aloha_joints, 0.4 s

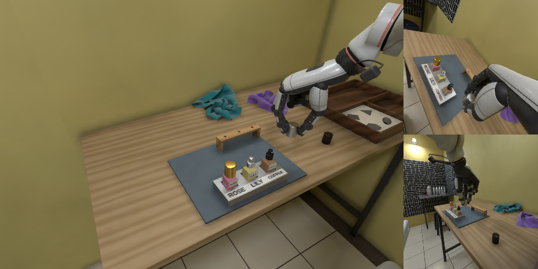R joints 29 -5 120 24 64 -101, 503 -100 145, -1 2 -100, 84 54 0, 18, tips 22 46 176, 34 85 178, 9 85 177, -14 61 79, -31 59 72. Torso joints 417. Camera 112 348 513, 75 -33 -58, -42 -91 -3
[0.515, -0.095, 2.101, 0.427, 1.110, -1.758, 0.13, 0.022, 0.046, 0.176, 0.034, 0.085, 0.178, 0.009, 0.085, 0.177, -0.014, 0.061, 0.079, -0.031, 0.059, 0.072, 0.417]

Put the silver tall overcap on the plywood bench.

[0.600, -0.030, 2.086, 0.475, 0.999, -1.704, 0.03, 0.024, 0.062, 0.172, 0.032, 0.076, 0.175, 0.009, 0.078, 0.174, -0.015, 0.062, 0.079, -0.031, 0.059, 0.072, 0.417]
